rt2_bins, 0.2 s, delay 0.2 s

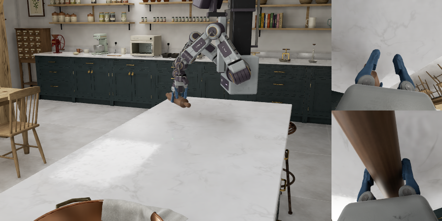R 343 -230 1019, -1 0 -100, -94 -34 0, 63. L 339 64 1106, 0 0 -100, 100 0 0, 30. Base. Camera 462 2082 1524, -2 -97 -24, -100 2 0

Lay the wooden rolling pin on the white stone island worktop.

0 128 131 110 128 128 128 63 128 128 128 128 128 128 148 128 128 128
